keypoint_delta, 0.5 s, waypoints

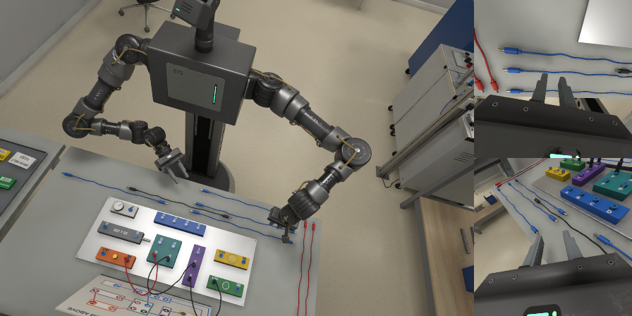R -68 1094 586, 60 50 -62, -72 0 -69, 39. L 334 1094 404, -6 99 12, -93 -10 35, 22. Base. Camera 1986, 13 83 54, 99 -16 0

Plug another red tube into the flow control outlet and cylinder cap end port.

R499502500501500501501500501 L636522485541474583536466595 B500500500
